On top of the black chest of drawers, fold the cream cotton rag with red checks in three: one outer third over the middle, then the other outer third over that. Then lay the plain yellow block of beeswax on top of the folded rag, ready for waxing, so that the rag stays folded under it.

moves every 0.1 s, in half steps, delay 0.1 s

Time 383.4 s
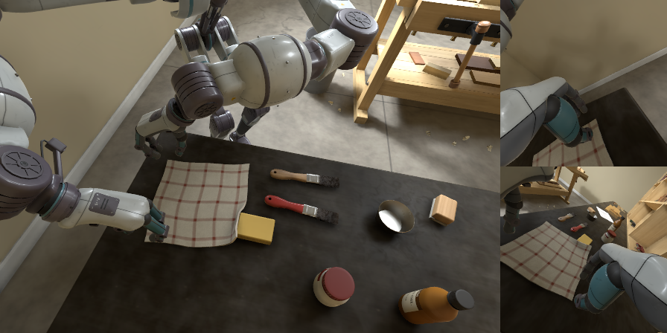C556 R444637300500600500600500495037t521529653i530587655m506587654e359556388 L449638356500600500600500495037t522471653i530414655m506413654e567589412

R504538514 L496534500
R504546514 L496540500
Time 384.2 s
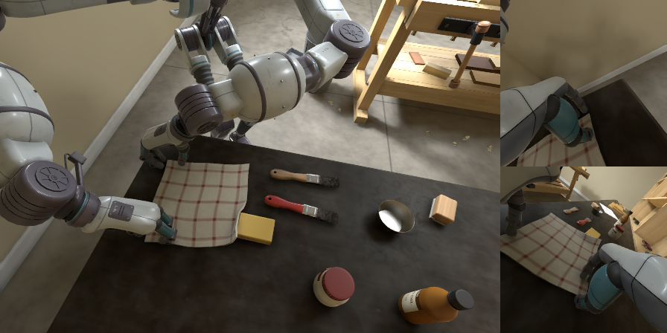C556 R445651303500600500600500495037t521529653i530587655m506587654e359559387 L448650356500600500600500495037t522471653i530414655m506413654e566596413

Rt500505500i500496500m500497500 L502504501t500496500i500504500m500503500
R505504499t500506500i500495500m500495500 L504504500t500495500i500505500m500504500
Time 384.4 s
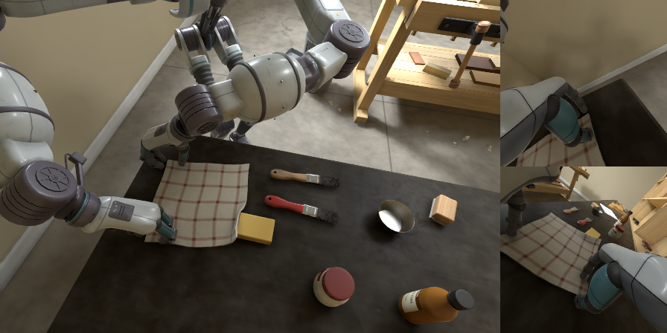C556 R445651303500600500600500495037t521529653i530586655m506586654e359559387 L448650356500600500600500495037t521471653i530414655m506413654e566596413

Rt500505500i500495500 L505504499i500505500m500504500
R503504499t500505500i500495500m500496500 L504504500t500496500i500505500m500504500
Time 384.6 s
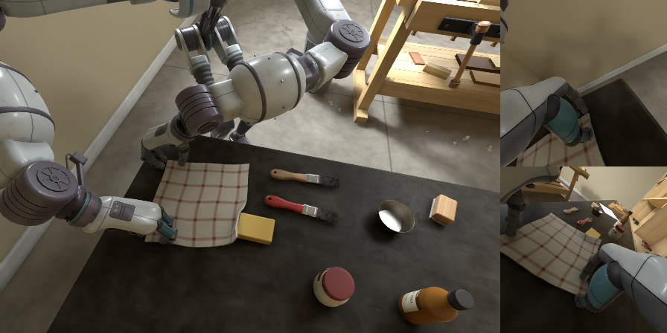C556 R446651303500600500600500495029t521534653i530583655m506583654e360559386 L449650356500600500600500495031t521468653i530417655m506416654e566596413

Rt500504500i500495500m500496500 Lt500496500i500505500m500504500
R500506500t500504500i500495500m500496500 Lt500496500i500505500m500504500
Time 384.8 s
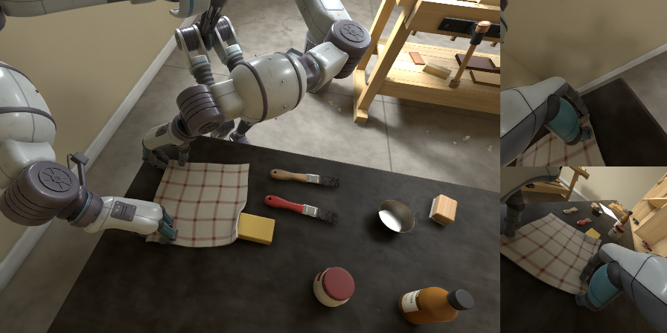C556 R446651303500600500600500495024t521536653i530581655m506581654e360559386 L449650356500600500600500495027t521466653i530420655m506418654e567596414

R501506498t500505500i500494500m500496500 L501506498t501495500i500505500m500504500
Rt500505500i500494500m500496500 Lt501495500i500505500m500504500
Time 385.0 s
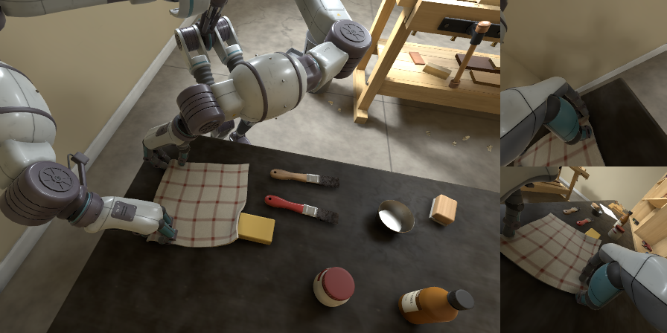C556 R446651303500600500600500495019t522538653i530578655m506578654e360558386 L449650356501600500600499495023t521465653i530423655m506421654e567596414

R500506500t500505500i500494500m500496501 L503504499t501495500i500506500m500504500
Rt500505500i500493500m500496501 L501506498t500494500i500506500m500504500
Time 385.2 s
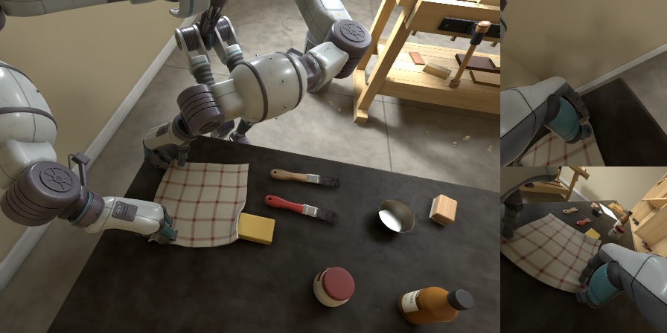C556 R446651303500600500600500495013t522542653i530575655m506576654e360558386 L449650356501600500600499495018t521463653i530426655m506423654e567596414

R498508499t500505500i500493500m500495500 L501506498t500494500i500506500m500504501
Rt500505500i500493500m500494500 Lt500498500i500506500m500504501
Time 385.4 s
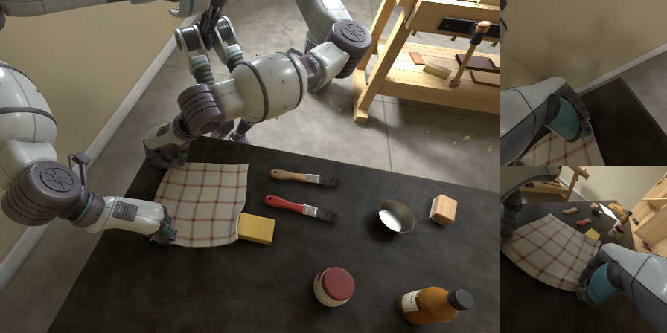C556 R447651303500600500600500495007t522544654i530571655m506573655e360558386 L450650356501600500600499495013t521461654i530430655m506426654e567596414

Rt499505500i500492499m500494500 Li500506500m500505500
Rt499506500i500496499m500495500 Li500507499m500506499
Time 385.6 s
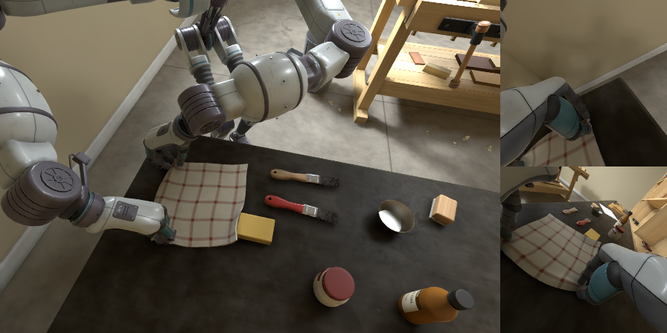C556 R447651303500600500600500495003t522546654i530569656m506570655e360558386 L450650356500600500600499495008t521459654i530433655m506428655e567596414

R496508500t500507499m500494499 Lm500506500
Rt500503499m500494500 Lm500505500
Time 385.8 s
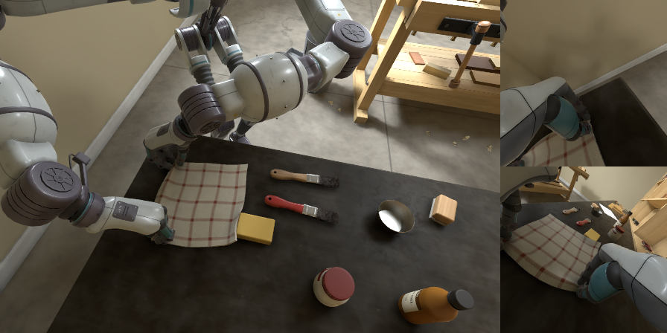C556 R447651303500600500600500495001t521547655i530568656m506567655e360558386 L450650356500600500600500495005t521460654i530437655m506432655e567597414

R497508501m500493499 Lm500505500
Rt501514496i500489497m500496498 Lt501496499m500501499
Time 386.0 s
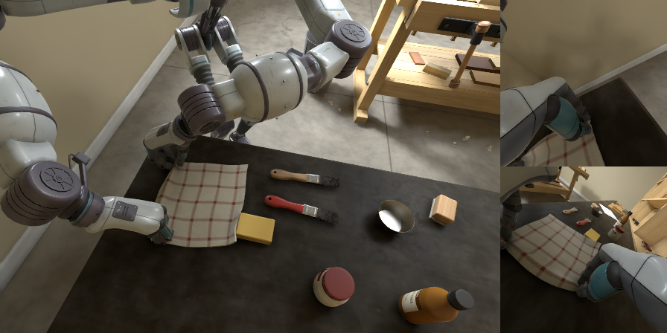C556 R447651303500600499600500495000t521546655i530569656m506565656e360558386 L450650356500600500600500495003t521460654i530438655m506435655e567597414

Rt503529490i499481493m501493495 Lt502481495i499512496m500505497
Rt505542482i499473488m501489493 Lt504468488i499521491m501509495
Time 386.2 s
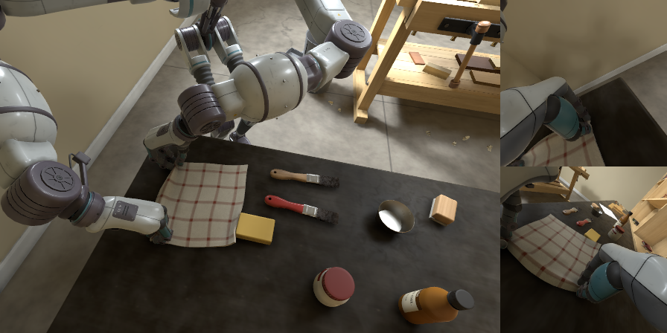C556 R447651303500600499600500495000t522546655i530567656m506564655e360558386 L450650356500600500600500495002t521459654i530438655m506436654e567597414

Rt505544479i498471486m501487492 Lt505460483i498527487m501512494
Rm501487493
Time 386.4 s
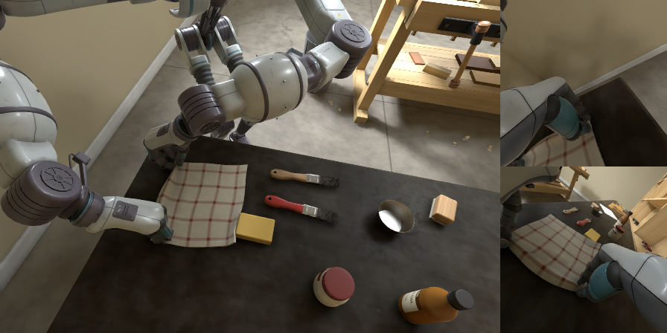C556 R447651303500600500600500495000t521548654i529567656m506564655e360558386 L450650356500600500600500495000t520457653i529438654m506438653e567597414

R497506498 L498504499t506461483
R490502501 L491500499m500510494
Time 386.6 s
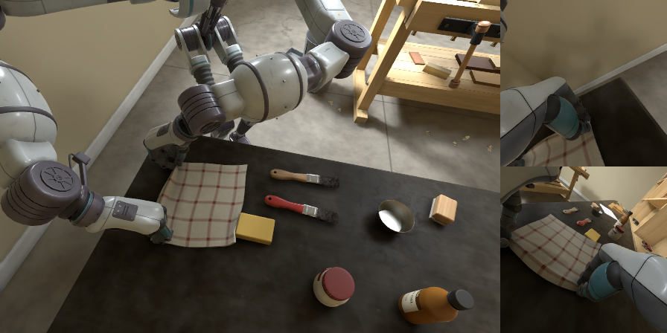C556 R446651303500600499600500495000t523548654i531567656m507564654e360558386 L450650356500600500600500495000t521457653i530439654m507439653e567597414

R478500501 L481498501m500511494
R464498502 L464496502t505461482
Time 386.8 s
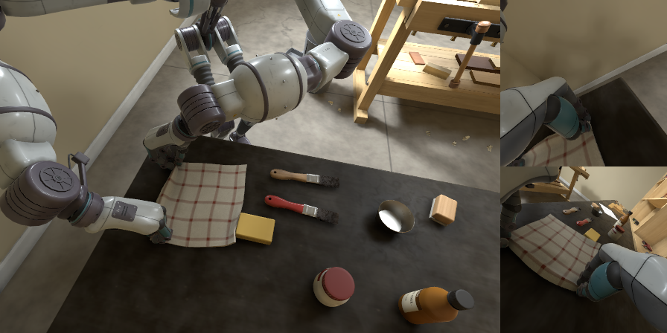C556 R445651303500600500600500495000t523548654i531567656m507564654e359559387 L448650356500600500600500495000t521456653i530439654m505440653e566597413

R453498500 L452496502
R446500501 L447498504t505460482
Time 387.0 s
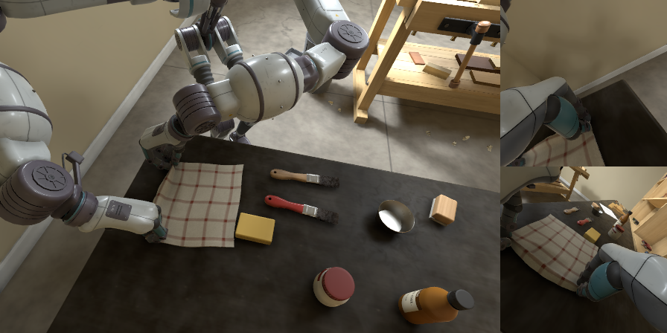C556 R441650303500600500600500495000t523548654i531567656m507564654e356562390 L444649356500600500600500495000t521456653i530439654m504441652e561596412

R448498502 L451498501
R460496502 L461496503e470492492
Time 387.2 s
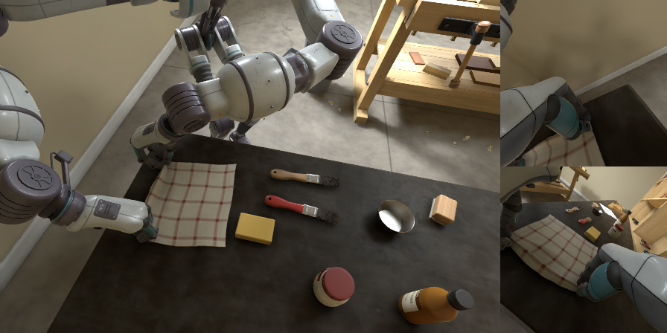C556 R435650303500600500600500495000t523548654i531567656m507564654e353567393 L439649356500600500600500495000t521456653i530439654m504441652e557596411

R474494501 L475494504
R494490499501500503500 L495490501499500502500
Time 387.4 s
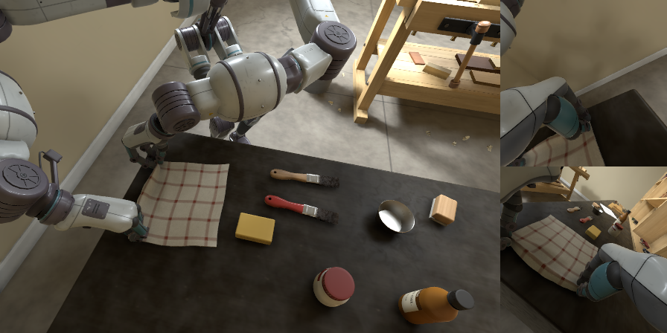C556 R432650303500600500600500495000t523548654i531567656m507564654e351570395 L435649356501600500600499495000t521456653i530439654m504441652e555595410

R510484499501500505500 L510484499499500506500
R522472499500500512500 L523472497500500512500
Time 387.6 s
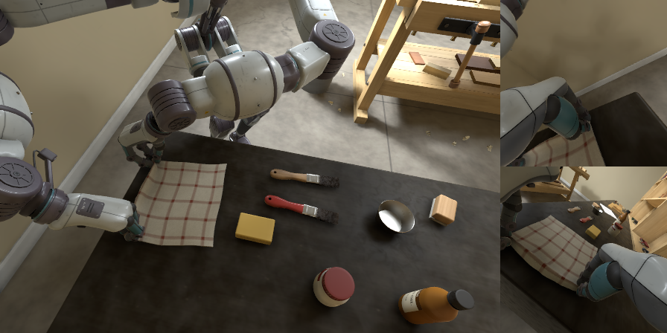C556 R431649303499600500600501495000t523548654i531567656m507564654e351568394 L434647356500600500600500495000t521456653i530439654m504441652e556595411

R531462499502500517500 L532464498502500517500e546510513
R543464497501500522500 L540466498501500522500e560504517
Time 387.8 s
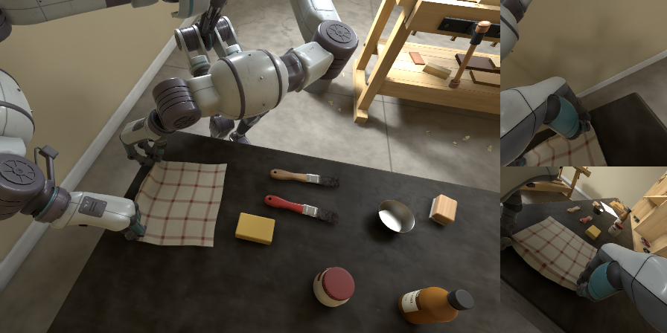C556 R433645303495600500600505495000t523548654i531567656m507564654e354563392 L437644356495600500600505495000t521456653i530439654m504441652e561596412

R552476498501500522500 L552478498501500522500e569506520
R558494497501500522500 L557494498501500522500e568524526
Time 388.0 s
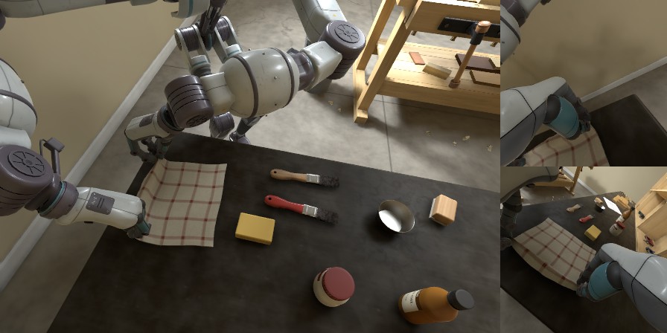C556 R438642303487599501599513495000t523548655i531567656m507564654e359555387 L441640356487599500599513495000t521456653i530439654m504441652e568597414

R558510497501500522500 L558510497502500520500e564528528
R555524497500498516500 L553526496503500518500e554528527
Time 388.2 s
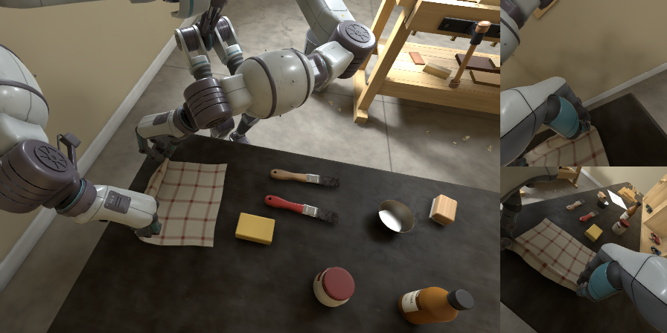C556 R444641303479598501598521495000t523548655i531567656m507563654e367547382 L447640356479598500598521495000t521456653i530439654m504441652e575600417

R547534500500498512500 L548534498504500514500e542534527
R533532499500500507500 L533532499502500508500
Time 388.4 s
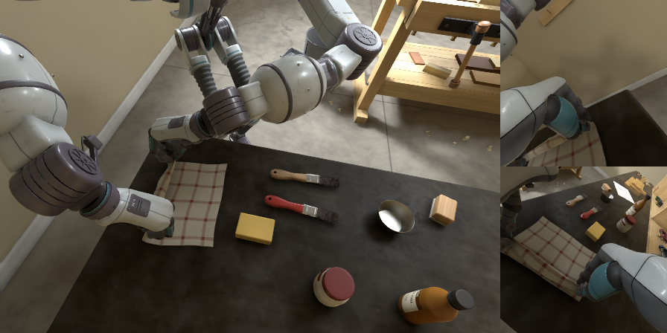C556 R449644303473596502596527496000t523548655i531567656m507563654e374543378 L452643356473596501596527495000t521456653i530439654m504441652e580603420

R523524497 L520526498
R510514499 L510514499
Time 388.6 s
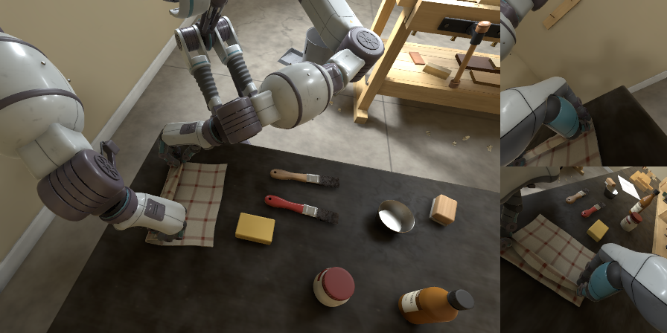C556 R452648302470595502595530496000t523548655i531567656m507563654e377542376 L456646355471596501595529495000t521455653i530439654m504441652e581606421

R502504501498500499500 L502504501500500500500
hold
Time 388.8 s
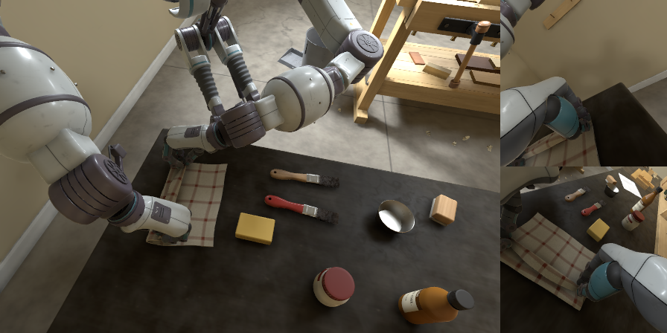C556 R453649302471596502595530496000t523548655i531567656m507563654e377542375 L457648355471596502595529495000t521455653i530439654m504441652e582607422

R500498500
hold
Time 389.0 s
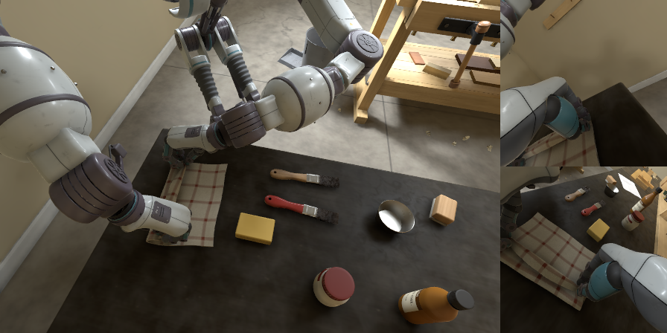C556 R453649302471596501595529495000t523548655i531567656m507563654e377542375 L456647355471596501595529495000t521455653i530439654m504441652e582607422

hold
L500500500
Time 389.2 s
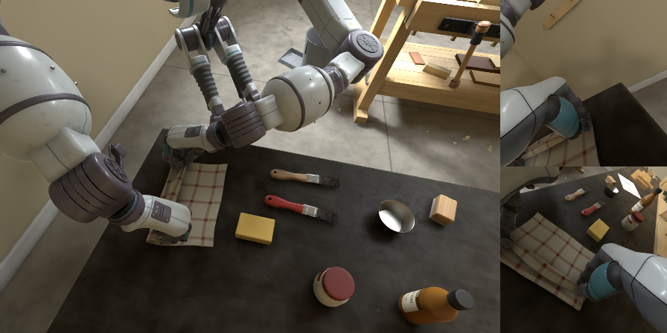C556 R453649302471596501596529495000t523548655i531567656m507563654e377542375 L456648355471596501595529495000t521455653i530439654m504441652e582607422

Rt503536483i497477489m499492495 L502498501t505467486i498520490m503506497
R502498501t500514493i498497497m499506498 Lt502487495i499499499m501493500
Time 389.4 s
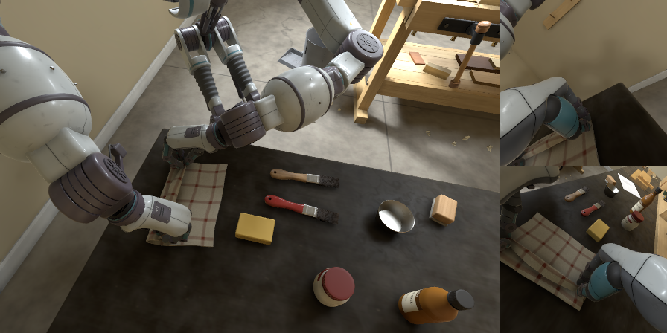C556 R453649302471596501596529495000t523548654i532566656m507563654e377542375 L456647355471596501595529495000t521455653i530438655m504440653e582606422

R504498500499500497500t498489498i498514499m499515499 L504498500500500496500t501509500i499482501m501479502
R507498500500500493500t498480499i498519500m500521501 L507498500501500491500t501517501i500477500m501477502
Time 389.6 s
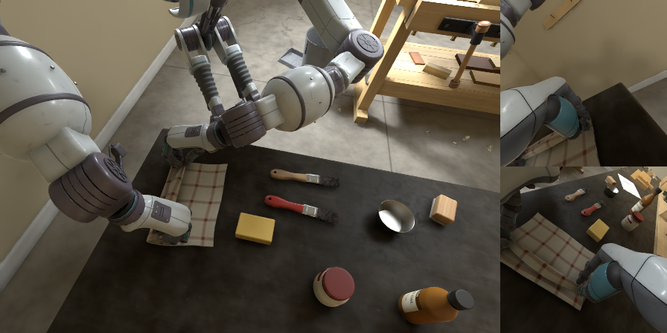C556 R454648302471596501596529495000t521549652i531570655m506569652e377543376 L457647355472596502596528495001t521454652i530432655m505432653e582606421

R517498498500500484500t500476500i498520499m500521502 L517496498498500483500t501521501i500479499m501479501
R529498498500500477500t500487501i499510500m500511502 L529498498497500477500t500511500i500488499m501490500
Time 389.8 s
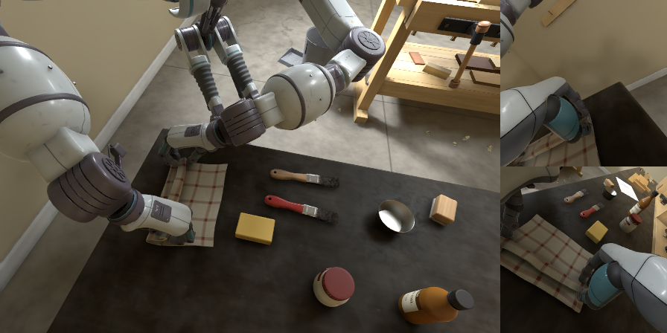C556 R456648302476597501597524495032t521532653i530585655m506584654e375545376 L459647355477597501597523495032t522468653i530416655m506416655e582602421

R538498499498500471500t500497501i500502500m500503501 L539496497499500474500t500503500i500497500e509434489
R542498499498500471500m500499500 L545496499499500474500
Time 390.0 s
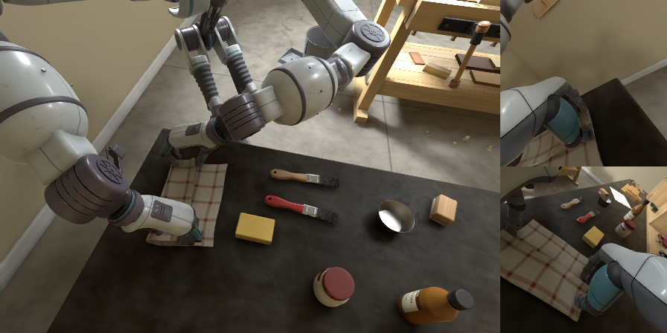C556 R460648302486599501599514495040t521528653i529588655m506588655e373548377 L463647355486599500599514495039t522472653i530412654m506413654e583596419

R539494497499500481500 L543492497499500481500m500501500
R534490497499502490500 L539488497501502491500t500499500
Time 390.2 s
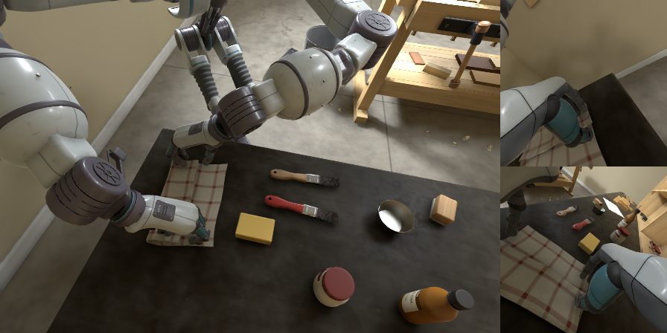C556 R464647302494600501600506495038t521529654i530587655m506587655e373551376 L468646355494600500600506495039t522472653i530413655m506413654e584591419

R536484493499504495500 L544482496501504494500
R538480490500504496500 L550478494500504496500
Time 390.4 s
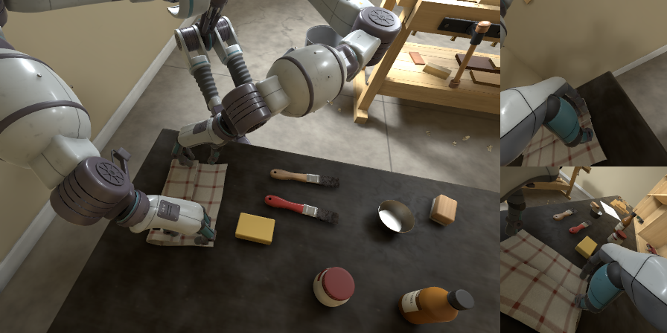C556 R468646301496600500600504494037t521529654i530587655m506587654e374550376 L473644354496600500600504494038t522471653i530413655m506413654e586589420

R539474486500504496500 L551474493500504496500e524476510
R535472484499504495500 L551474493500504496500
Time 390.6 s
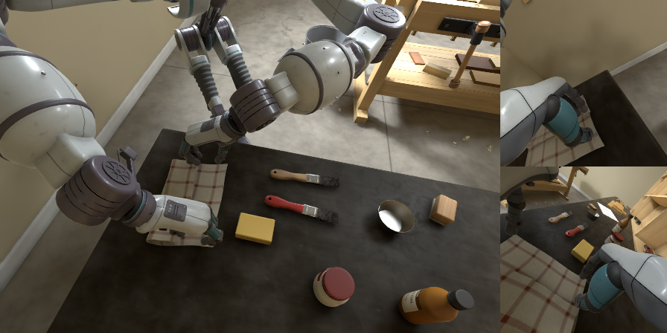C556 R473643300497600501600503492037t521529654i530587655m506587654e377548374 L478642354497600500600503492038t522471653i530413655m506414654e589587421

R527476486 L539476493500502496500
R516482489500502496500 L526484495500502496500
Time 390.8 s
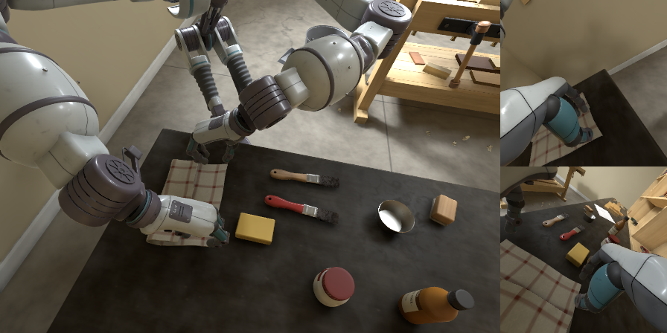C556 R476640298499600500600501491037t521529654i530587655m506587654e378547373 L483639353499600500600501491038t522471653i530413655m506414654e591585422

R509490493 L514492496
hold
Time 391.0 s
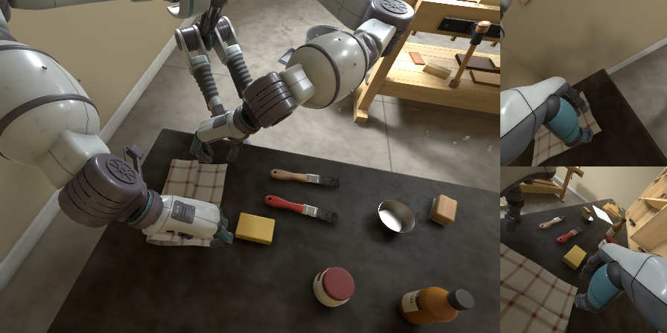C556 R477639297500600500600500491037t521529654i530587655m506587654e379547373 L485638353500600500600500491037t522471653i530413655m506414654e592584422

hold
hold
R501508503 L499508502
